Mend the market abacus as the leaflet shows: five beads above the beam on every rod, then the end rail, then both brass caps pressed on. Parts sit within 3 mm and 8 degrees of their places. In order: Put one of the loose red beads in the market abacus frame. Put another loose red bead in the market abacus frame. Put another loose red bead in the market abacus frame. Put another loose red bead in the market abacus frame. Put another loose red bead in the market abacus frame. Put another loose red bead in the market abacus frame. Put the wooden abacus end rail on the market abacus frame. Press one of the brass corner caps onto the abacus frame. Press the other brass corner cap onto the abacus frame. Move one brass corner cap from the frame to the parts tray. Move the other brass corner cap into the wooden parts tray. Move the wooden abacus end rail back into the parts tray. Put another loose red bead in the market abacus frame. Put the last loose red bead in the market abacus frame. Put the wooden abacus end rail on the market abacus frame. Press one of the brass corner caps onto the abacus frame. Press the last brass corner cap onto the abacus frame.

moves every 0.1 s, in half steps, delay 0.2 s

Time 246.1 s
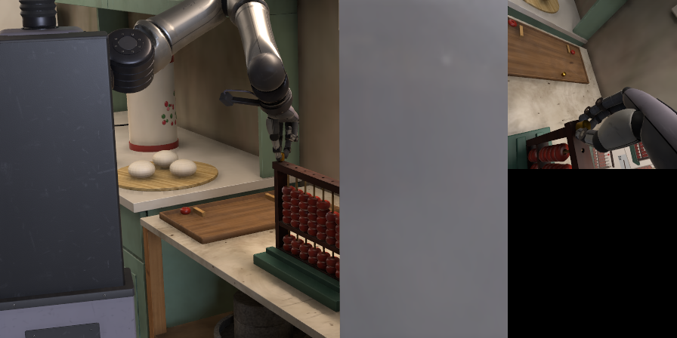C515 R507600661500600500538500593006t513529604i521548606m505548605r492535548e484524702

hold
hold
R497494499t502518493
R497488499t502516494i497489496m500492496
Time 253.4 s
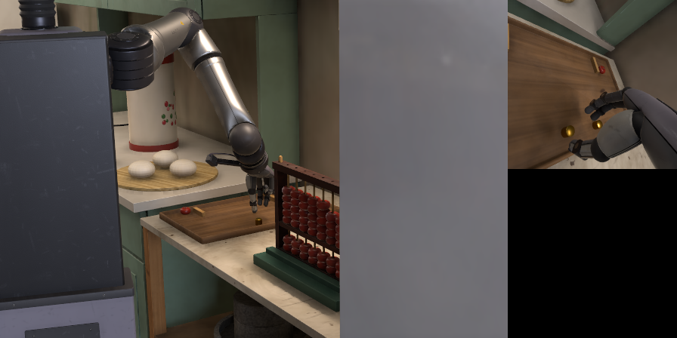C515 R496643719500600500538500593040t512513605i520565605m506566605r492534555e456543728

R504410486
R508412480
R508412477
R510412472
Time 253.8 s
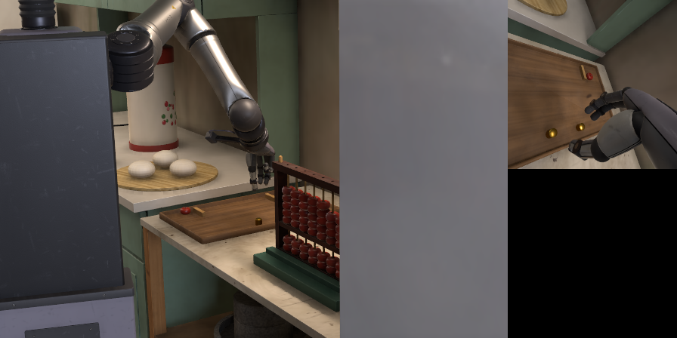C515 R496629718500600500538500593040t512513605i520565605m506566605r492534555e452532726

R513414468
R518414466e485460485
R519418463
R521420459
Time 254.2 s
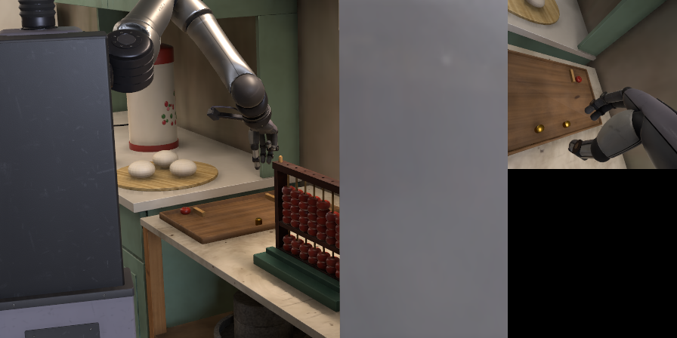C515 R498616714500600500538500593040t512513605i520565605m506566605r492534555e448523724

R521424455
R523428449
R525432444
R524438439
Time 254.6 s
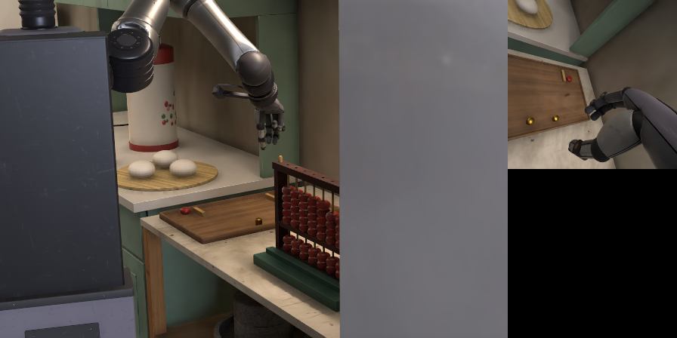C515 R502603708500600500538500593040t512513605i520565605m506566605r492534555e447518721

R526444434
R526450430
R528460424
R526470421
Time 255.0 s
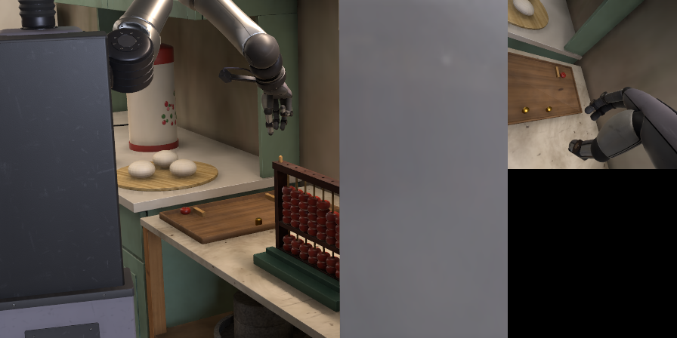C515 R506594698500600500538500593040t512513605i520565605m506566605r492534555e451514718

R527480418500502500500
R526486416500506500500
R525490414500514500500
R522494414499526498500
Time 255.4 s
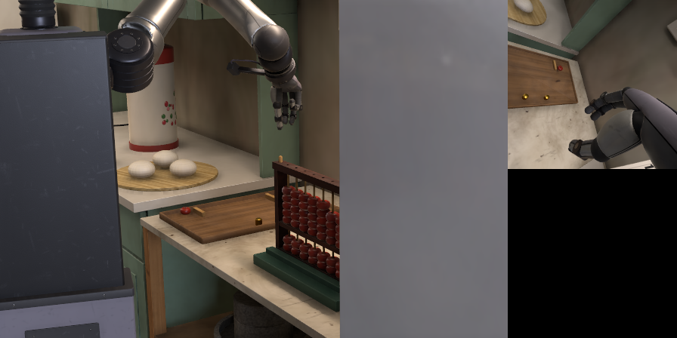C515 R511589686500600501538500592040t512513605i520565605m506566605r492534555e460513714

R521496412499534498500
R521496412499538498500
R521496412498538501500
R521496412498538501500
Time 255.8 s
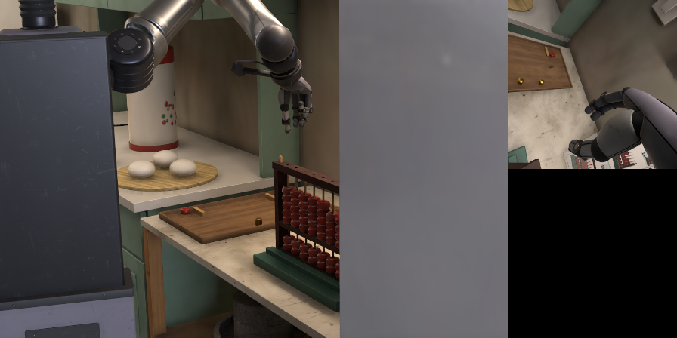C515 R515588673500600501550499586040t512513605i520565605m506566605r492534555e470515709

R517496412498540501500
R514496411500540500500
R509496411499540498500
R509498411500540500500
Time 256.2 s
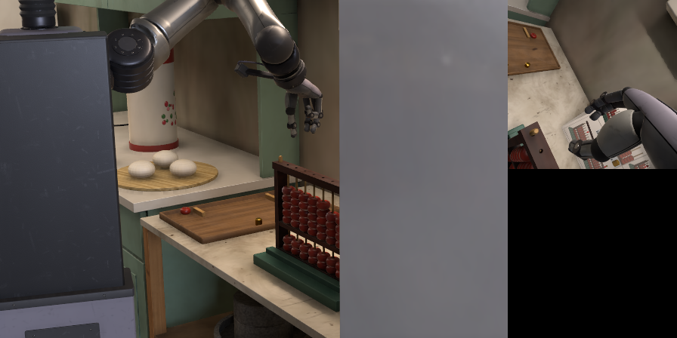C515 R519588659500600500567500574040t512513605i520565605m506566605r492534555e478517704

R508502412499538498500
R507508415500536500500
R505520429500526500500
R505532445
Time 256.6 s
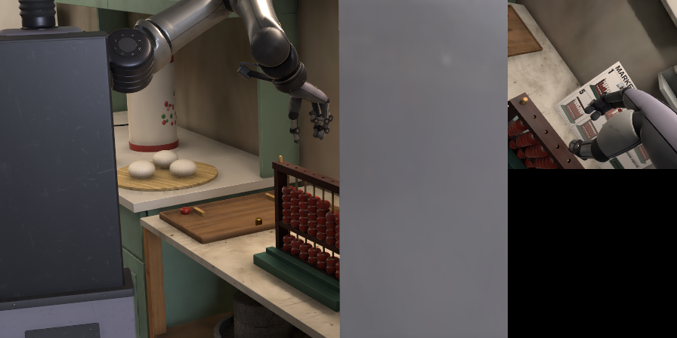C515 R520588645500600501581500558040t512513605i520565605m506566605r492534555e485521697

R503538467
R502538483
R499532494
R497524499
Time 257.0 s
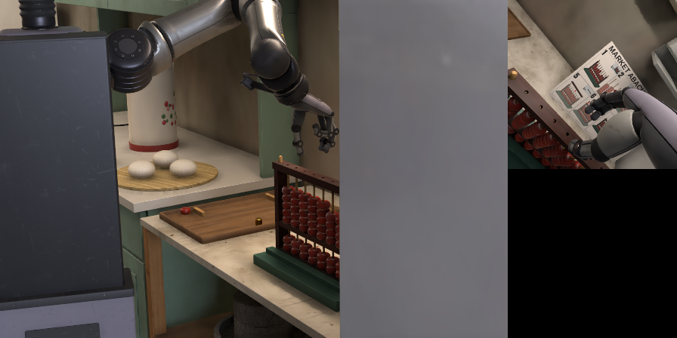C515 R522593636500600501586500551040t512513605i520565605m506566605r492534555e492526691

R498514501
hold
hold
hold
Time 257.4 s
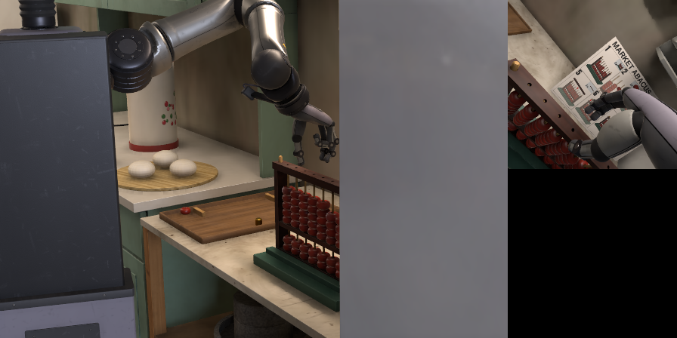C515 R522597636500600501586500551040t512513605i520565605m506566605r492534555e493528689

hold
R498502501
R498506501
R498510501
R498516501
R498522501
